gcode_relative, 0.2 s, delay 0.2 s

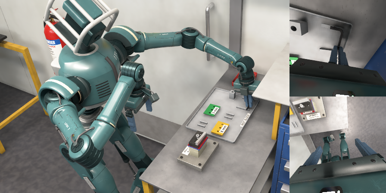R 333 -121 257, 0 2 -100, 0 -100 -2, 106. L 591 366 30, 14 -1 -99, 99 -6 14, 6. Base. Camera 936 -938 1117, -46 65 -60, 86 49 -12

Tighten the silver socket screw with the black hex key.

T1 G91 G1 X26.0 Y39.0 Z-2.5 A6.9 B-0.4 C-0.6 S52.3
T2 G91 G1 X-15.3 Y-15.0 Z14.9 A-1.7 B-0.9 C-16.0 S0.0
